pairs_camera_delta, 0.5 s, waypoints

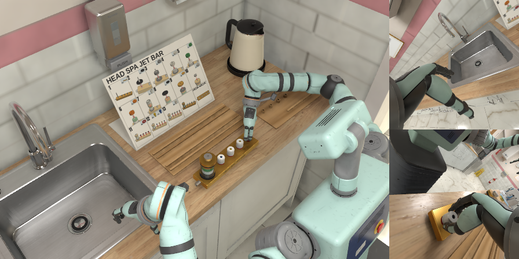R 205 20 1436, 1 68 73, -28 71 -65, 24, tips 13 20 104, 20 57 106, 6 57 105. L -140 235 940, 0 68 73, 93 28 -26, 81, tips 13 10 103, 18 -89 104, 3 -90 105. Base. Camera 1118, -1 -68 -73

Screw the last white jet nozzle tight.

R: position x=+0 y=+0 z=+0 rotation rx=+0.1 ry=+7.7 rz=+8.0 grip=-19 thumb thumb_x=+1 thumb_y=+12 thumb_z=-3 index index_x=-1 index_y=-9 index_z=-2 middle middle_x=-1 middle_y=-8 middle_z=-2 | L: position x=+1 y=+0 z=+0 | base forward=+0 left=+0 turn_left=+0.0
